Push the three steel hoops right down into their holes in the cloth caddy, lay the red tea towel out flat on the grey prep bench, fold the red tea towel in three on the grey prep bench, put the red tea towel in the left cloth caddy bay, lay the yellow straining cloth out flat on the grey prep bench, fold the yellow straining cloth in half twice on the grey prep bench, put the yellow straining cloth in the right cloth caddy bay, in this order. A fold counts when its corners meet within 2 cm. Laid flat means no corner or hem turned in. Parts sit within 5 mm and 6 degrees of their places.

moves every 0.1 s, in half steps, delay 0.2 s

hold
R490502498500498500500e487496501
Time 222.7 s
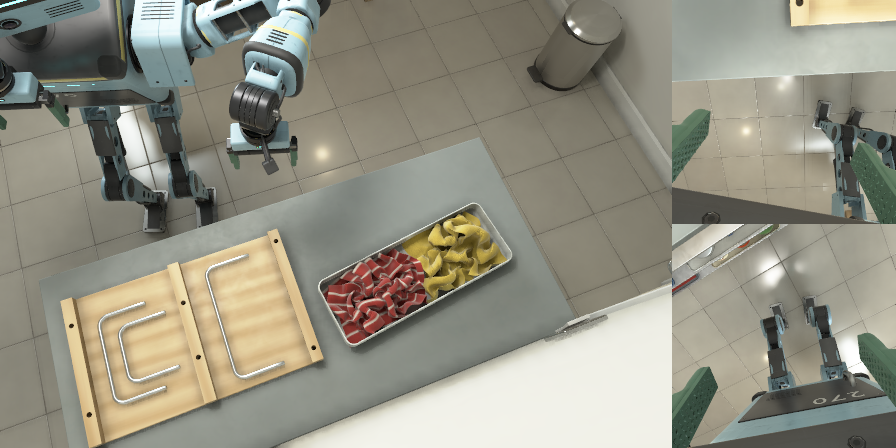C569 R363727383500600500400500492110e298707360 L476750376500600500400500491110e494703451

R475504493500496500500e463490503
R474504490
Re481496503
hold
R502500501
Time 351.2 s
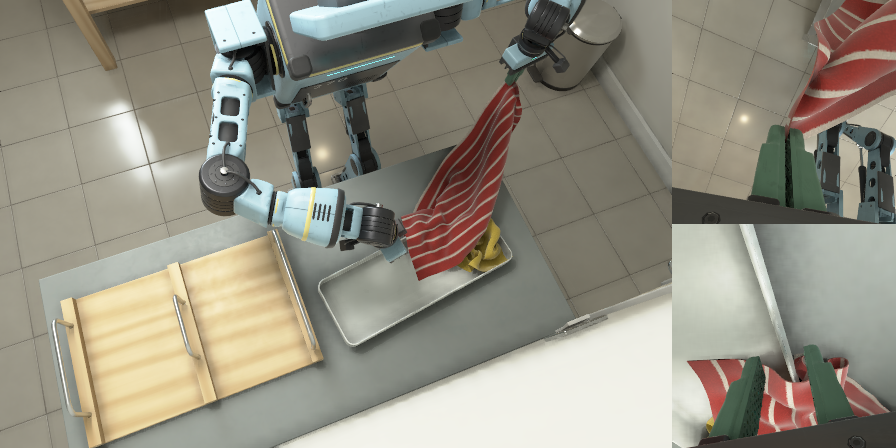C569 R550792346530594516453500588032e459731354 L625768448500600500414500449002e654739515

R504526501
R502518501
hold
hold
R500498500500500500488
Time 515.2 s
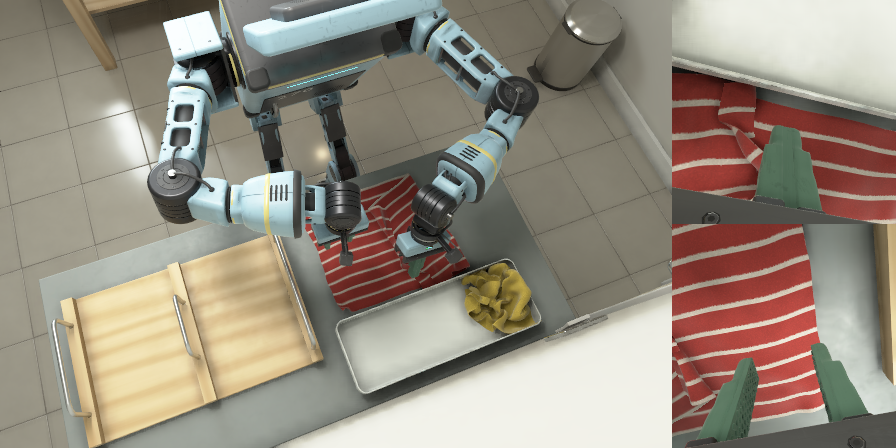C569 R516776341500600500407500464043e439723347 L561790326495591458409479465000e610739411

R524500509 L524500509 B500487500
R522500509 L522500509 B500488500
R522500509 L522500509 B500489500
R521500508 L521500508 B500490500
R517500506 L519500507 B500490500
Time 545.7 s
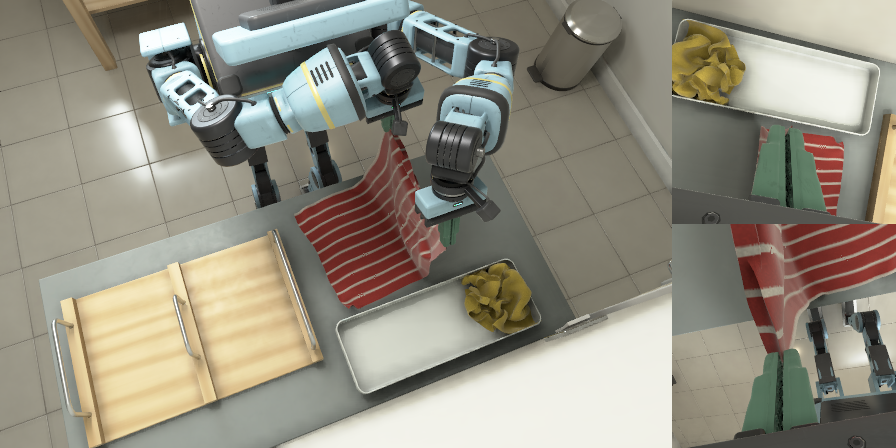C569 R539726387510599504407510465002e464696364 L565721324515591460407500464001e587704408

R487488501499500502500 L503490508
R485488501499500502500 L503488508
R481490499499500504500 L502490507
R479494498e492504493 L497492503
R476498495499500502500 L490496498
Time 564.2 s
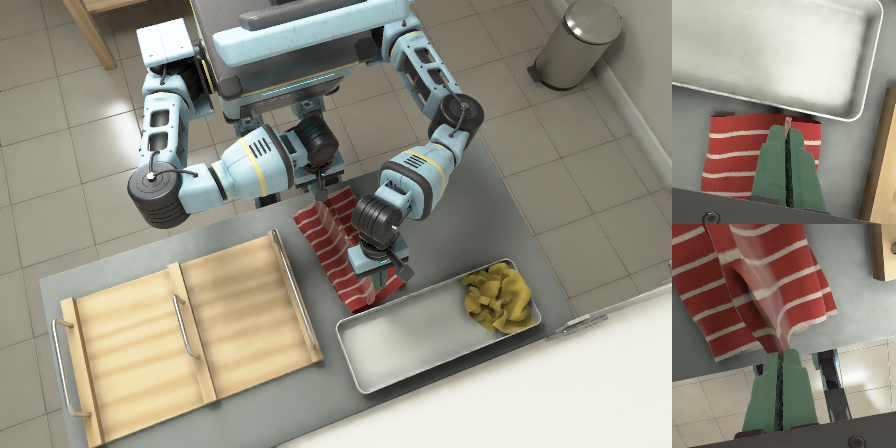C569 R504775372502600496407500464002e432719343 L538766314512593467407500464001e576731393

R469488486 L462486481
R466488483 L455486476
R461488479 L452488475
R459492480 L451494477
R460496480 L454500480
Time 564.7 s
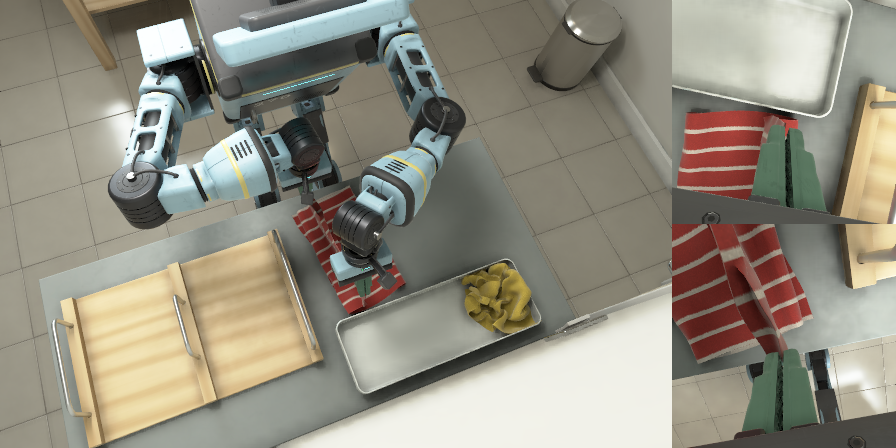C569 R497772369502600496407500464002e424719342 L529763309513593467407500464001e565729389

R462504481 L458506482
R464508482e457502505 L464510482498500499500
R467512485 L468510483
R470512489 L473510487
R481512493 L483512494
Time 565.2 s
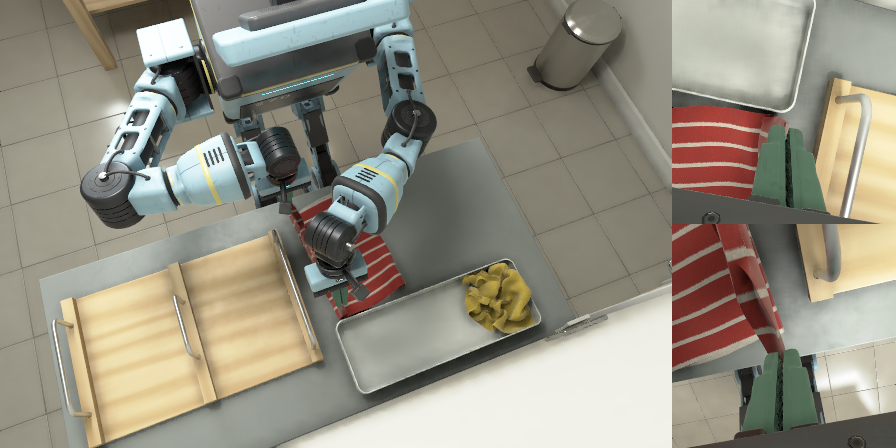C569 R485772363502600496407500464002e412720343 L517763303513593466407500464001e550728386

R494510498 L496510499
R513508505 L512508507
R528506511 L525504512
R537504514 L537502516
R540504518 L541504520
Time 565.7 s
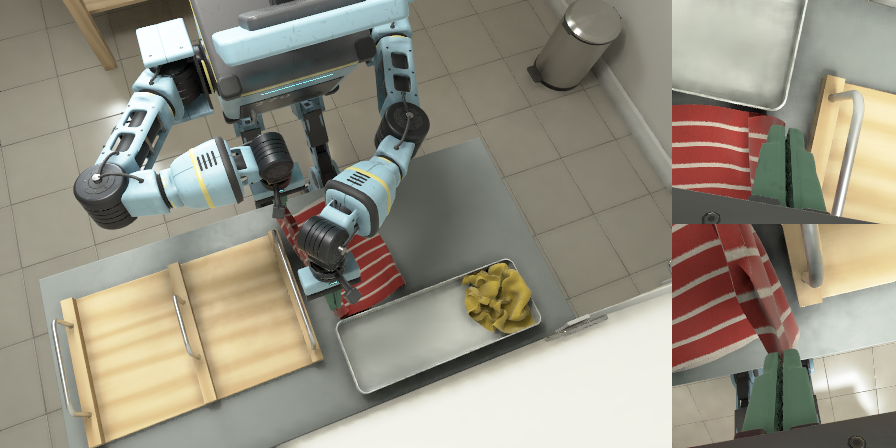C569 R484775363502600496407500464002e408722343 L515766303513593466407500464001e547730386

R541506520 L543506523
R541510520 L541506522
R539512521 L538510519e547504512
R535514520 L537514516502500501500
R530514516 L531514514505502510500
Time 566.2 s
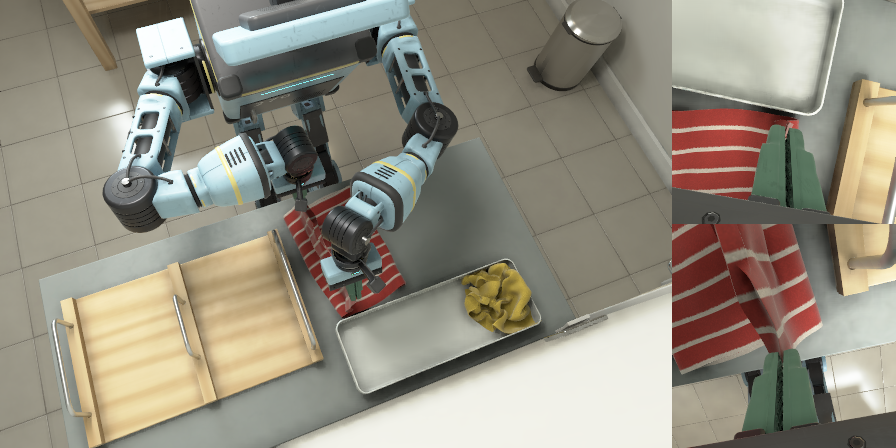C569 R495777368502600496407500464002e421722342 L526767308513593466407500464001e562732388

R525516512 L525516512507502520500
R522514510 L520516510510502525500
R517516511 L515516510510502525500
R515518512 L513516509509502527500
R515518512e521502502 L513518509509502527500
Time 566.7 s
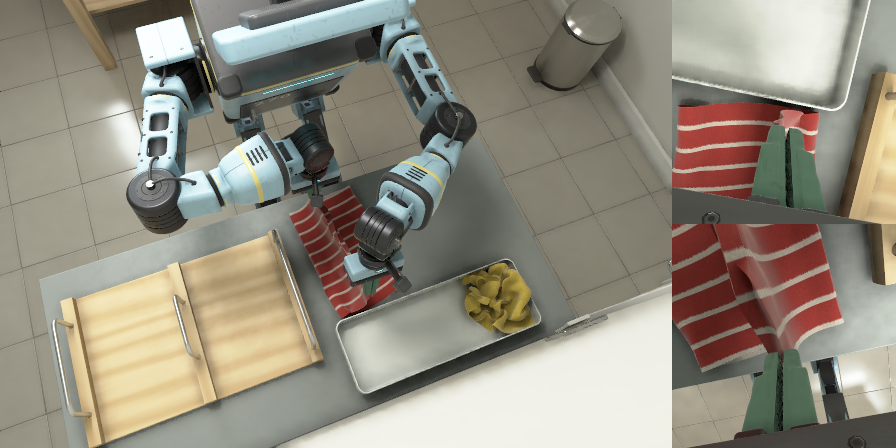C569 R502781372502600496407500464002e431723342 L533771312498596471407488465001e573736391

R515518510 L517520511506502517500e525520512
R515518510 L519520512
R516516508 L518512509
R513522509500500500500 L516524508502500501500
R511514504 L513514505
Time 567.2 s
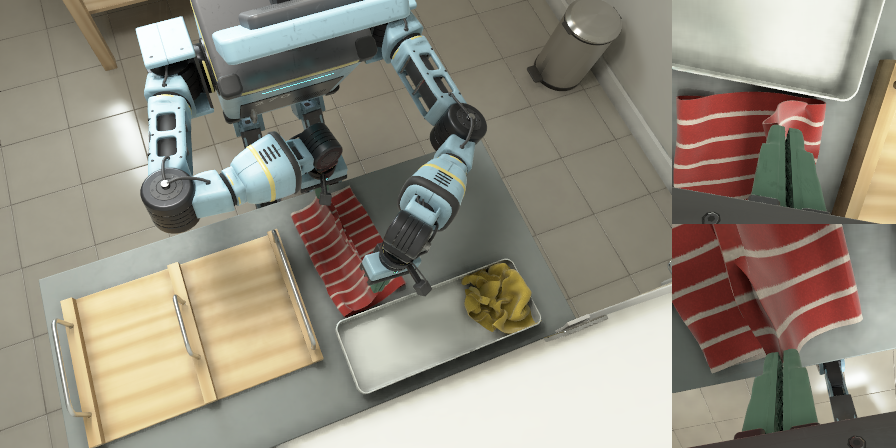C569 R506785374502600495407500464002e436724342 L537775314484596476409476466001e580741394

R509512505 L509512504
L506506502
R502502501
hold
L500500500
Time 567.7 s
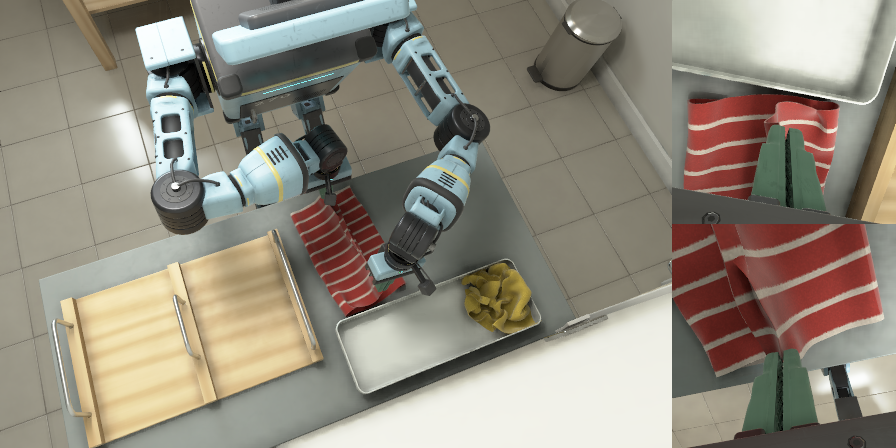C569 R509789376502600495407500464002e440726342 L540780316483596477409476465001e583745396

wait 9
R510514508502500501500 L524524511498500512500
R518530515504500501500 L546546524495502524500
R526540516504500501500 L559558531493502529500
R522540515504500501500 L552556531493502529500
R515536512506500502500 L544554525494502526500
R509528510 L534544517497502518500
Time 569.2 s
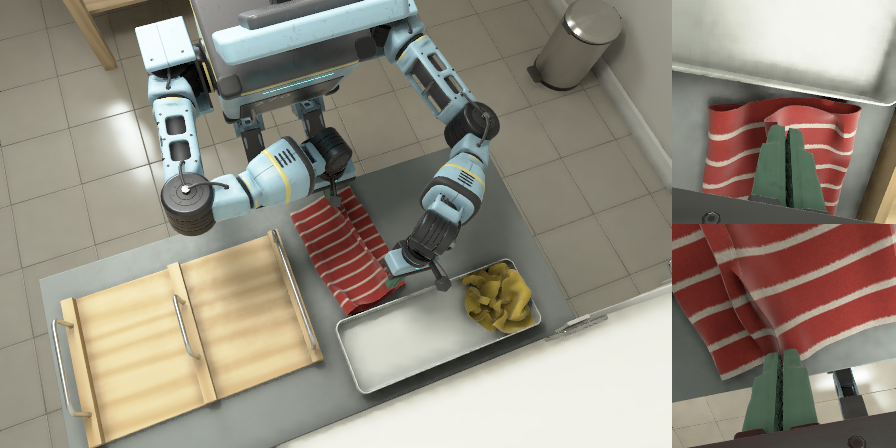C569 R512794378501600497407500464002e444730343 L548787320470592474413462467001e593754404

R506518507502500501500 L522530510e516514519
R502512505 L511516504
R501508503 L502506501
hold
hold
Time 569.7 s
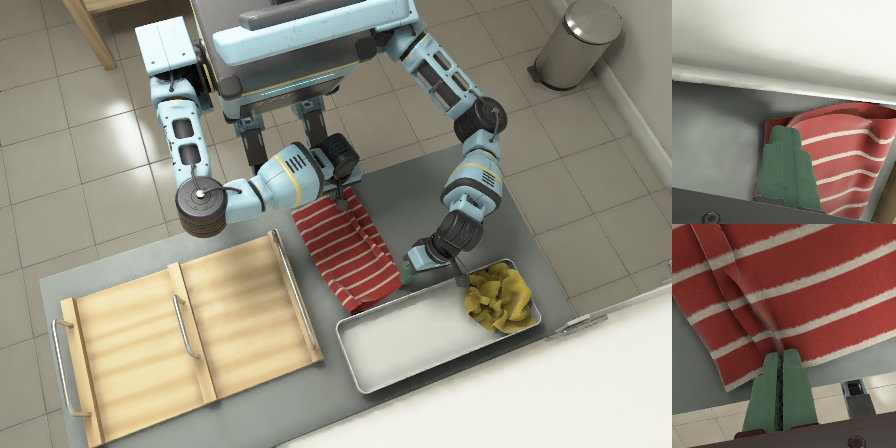C569 R515801380500600500407500464002e448734343 L556797325457586472419450469000e600762413

hold
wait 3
R503506503502500501514 L498498499500500500514
R507504505 L496498499500500500516
R507504503 L496496499
R508498501501500498509 L496494499500500500510
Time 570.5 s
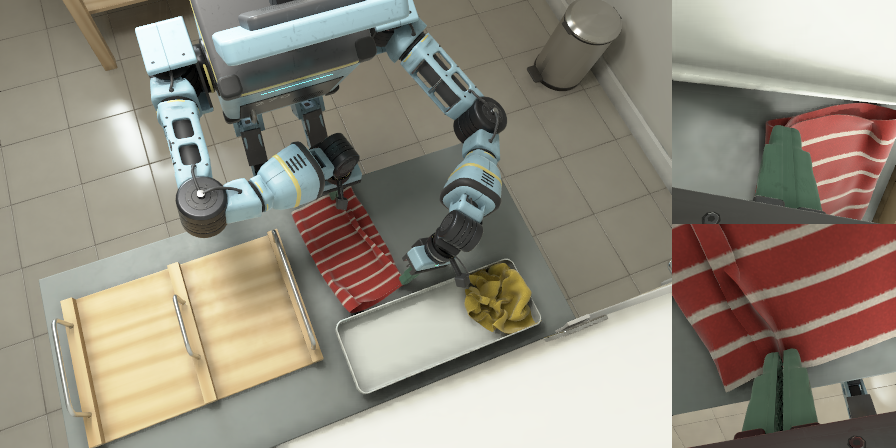C569 R515801381500600500407500464005e449734344 L556798325458586472419450469000e600762413

R509498504 L497494497
R509500504500500500508 L497496497500500500506
R509500504 L496496499
R509500504500500500508 L498494499
R509500504
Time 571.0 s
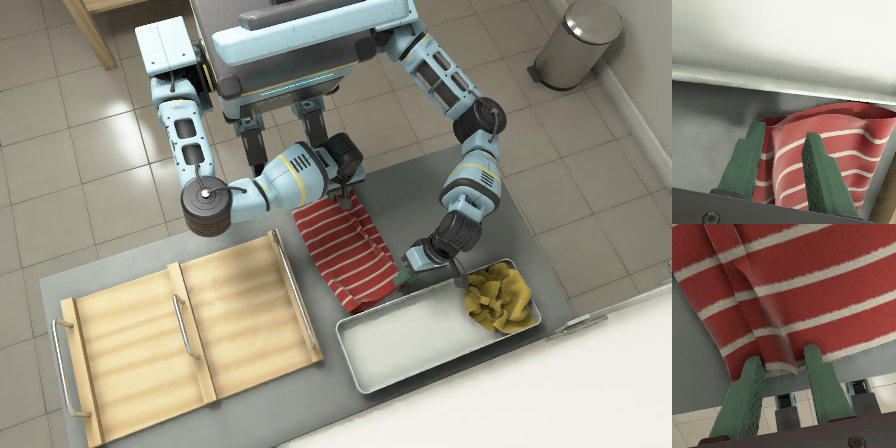C569 R517801382500600500407500464034e451735344 L555797324458586472419450469030e600761412

R507502503 L502496501
R506500502 L509494504
R504496501 L519490507500500500505
R504484501 L528482511501500496500
R502468501498500499505 L533472515503500493497
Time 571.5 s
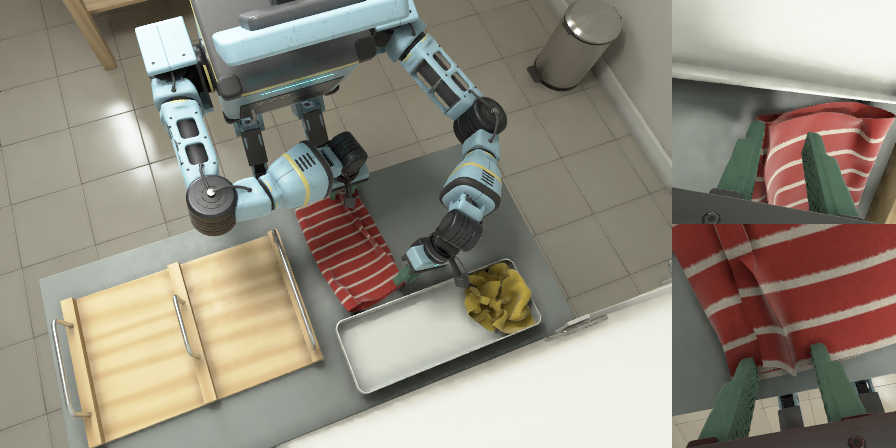C569 R519802382500600500407500464042e453735345 L556795324458586472419450469030e600761412

R495444496494500498500 L531456520506500485500
R490426492491500496497 L527446525510500478500
R485426488487500495500 L529438530511500472500
R483438487487500495500 L530444533511500472500
R490464492 L520466521506500483500
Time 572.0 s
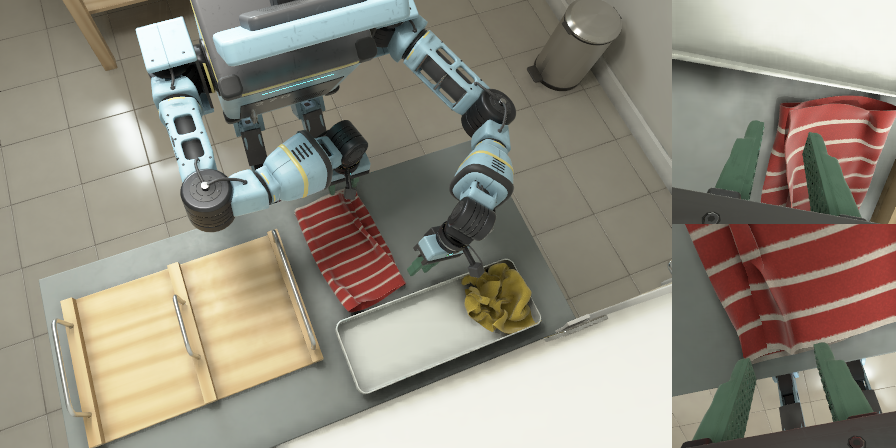C569 R519790382502600496407500464044e451728345 L564786329467591476414460467032e603754414

hold
R501502498499500502500 L502502501503500499500
hold
R500500500
hold
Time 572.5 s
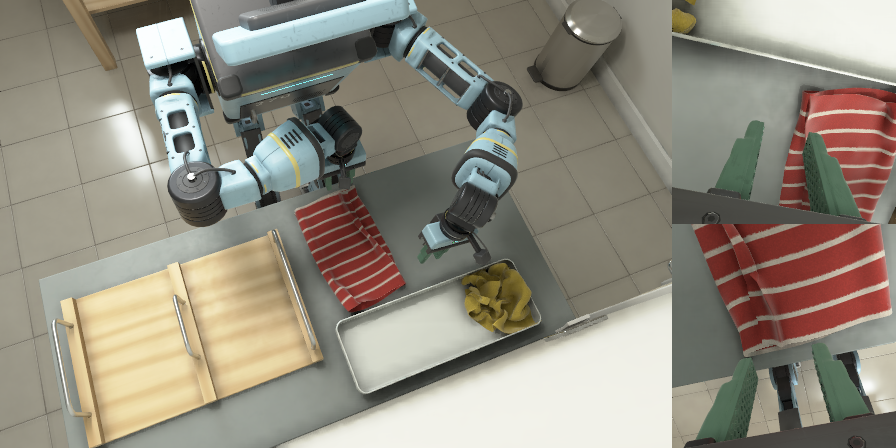C569 R517781380504599490407500464044e449723345 L568778333480596481410474465032e604747413

hold
R506530500507500503482
R510560502515500506476e508538495
R508568501513500505500 Le502494501
R504560500509500504500
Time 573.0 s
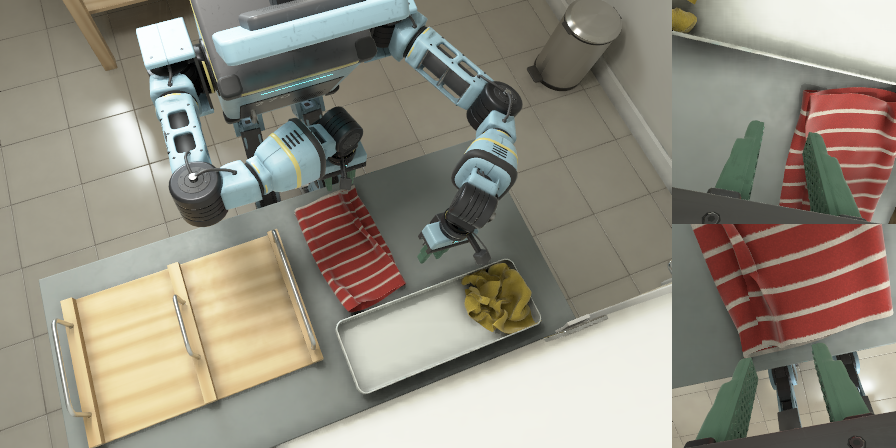C569 R517782380503600491407500464044e449724345 L568778333480596481410474465032e604747413

R502548501 L500496500
R498542499
R501530498
R500522500
R499514502
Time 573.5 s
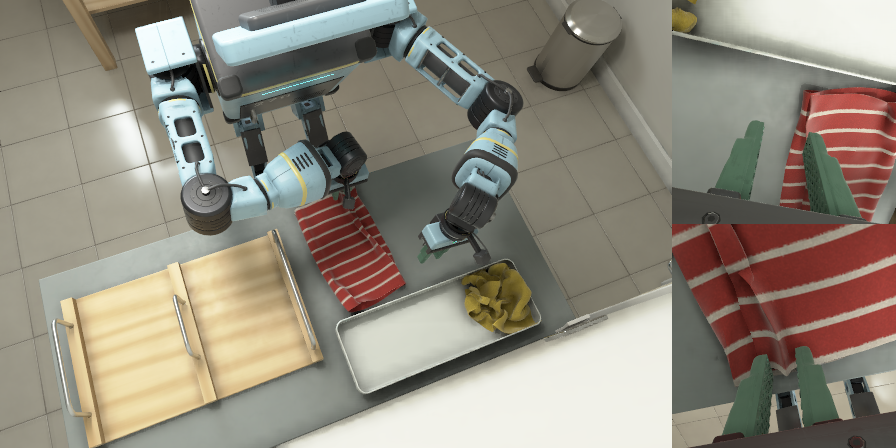C569 R518799380499600500407499464020e451733344 L568778333480596481410474465032e604747413

R499508502
R499504502500500500497
R501502503500500500504
R503502503
R506502502500500500506
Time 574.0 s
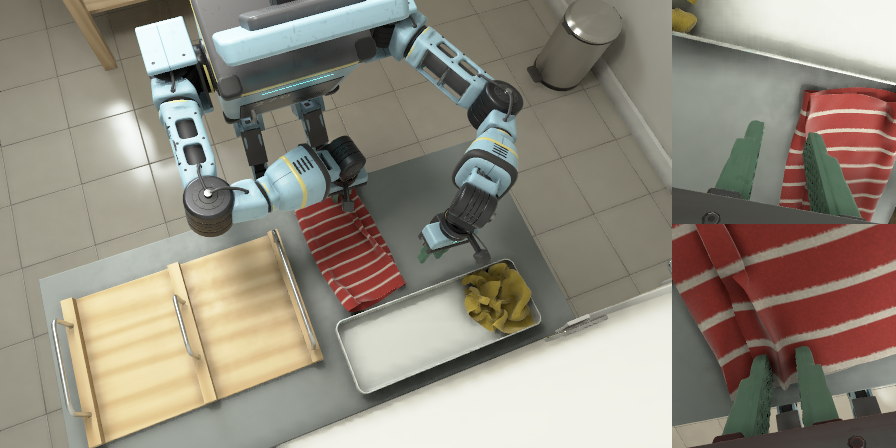C569 R518802380500600500407500464017e451735344 L568778333480596481410474465032e604746413

R506502502
R506502502500500500505
R506502502
R506502502500500500506
R506502502
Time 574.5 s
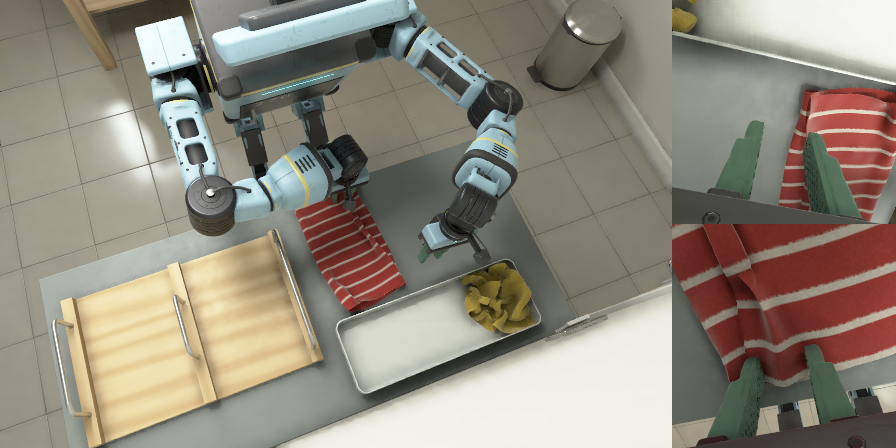C569 R519802381500600500407500464033e453735345 L568778333480596481410474465032e604747413

R506502502503500499505
R506500502
R506500500500500500503
hold
R504500501
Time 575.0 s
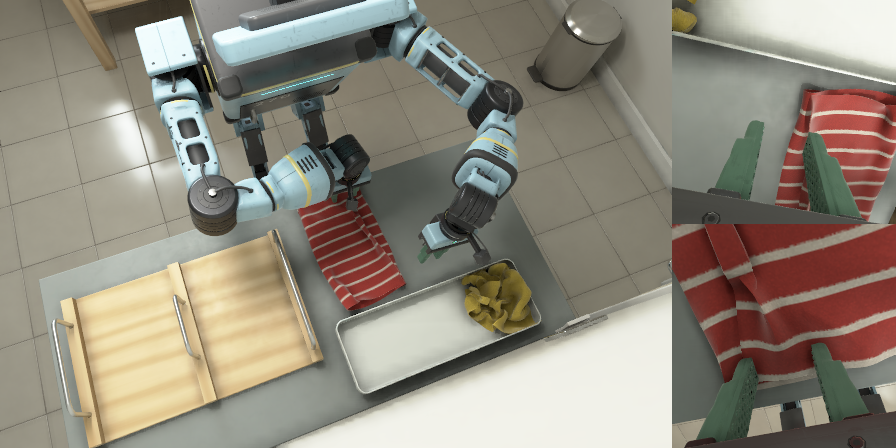C569 R521802381500600501407500464043e453736345 L568778333480596481410474465032e604747413

R502496501
R502488501
R500474500
R496460499
R489446496494500498500
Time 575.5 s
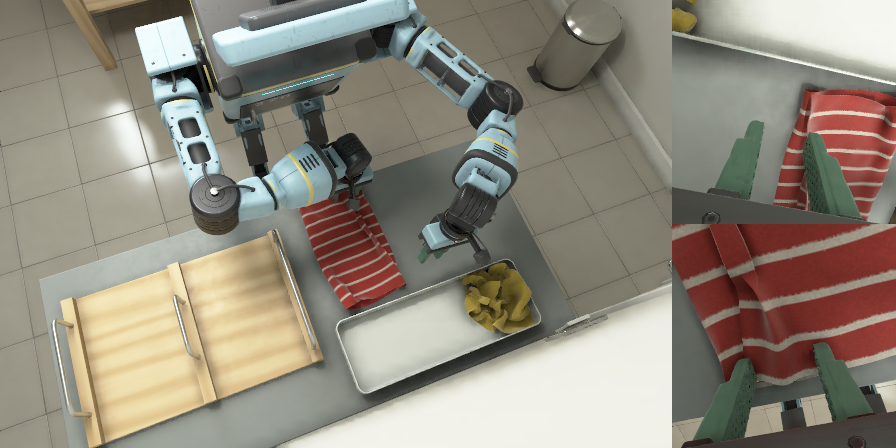C569 R522802381500600500407500464046e454735345 L568778333480596481410474465032e604747413

R483436494489500496500
R480436490487500495500
R480444490489500496500
R487466495
R496490499497500501500
